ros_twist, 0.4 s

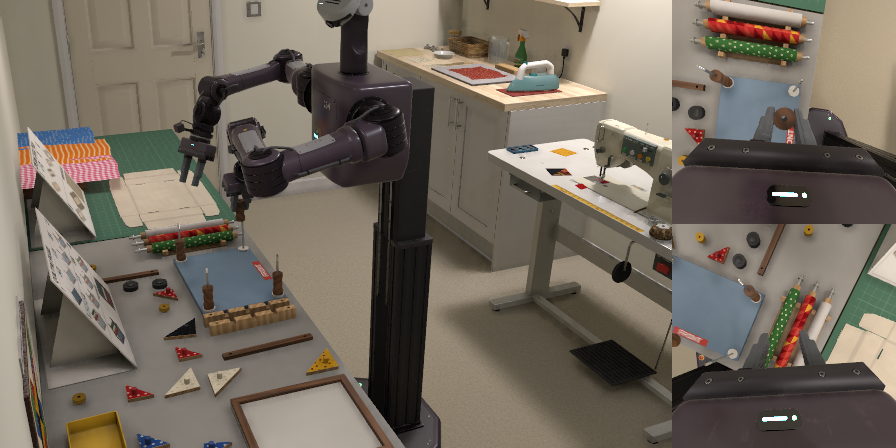R 419 -379 211, 36 21 -91, 50 -87 0, 43. L 320 -178 192, 4 -45 -89, -100 -8 0, 26. Base. Camera 818 1696 997, -36 -84 -41, -92 39 1

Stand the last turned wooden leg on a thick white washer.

right_twist: {linear: {x: 0.000, y: 0.000, z: 0.000}, angular: {x: 0.00, y: 0.00, z: 0.00}}
right_gripper: {position: 0.043}
left_twist: {linear: {x: -0.054, y: -0.102, z: 0.002}, angular: {x: 0.00, y: 0.02, z: -0.08}}
left_gripper: {position: 0.000}
cmd_vel: {linear: {x: 0.000, y: 0.000}, angular: {z: 0.000}}
